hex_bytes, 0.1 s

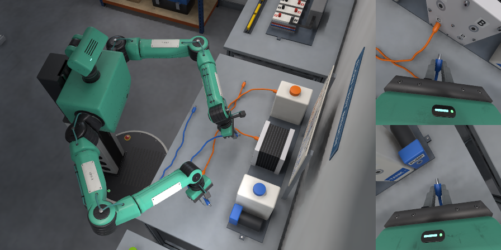R -16 1438 445, 27 92 -28, -71 0 -70, 17. L 130 1436 771, 38 92 -2, -6 0 -100, 16. Base. Camera 1564, -6 86 50, 100 7 0

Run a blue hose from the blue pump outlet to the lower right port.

8307BB89185D80072FFFF82B85C8917A37FE8D5FFF800800800
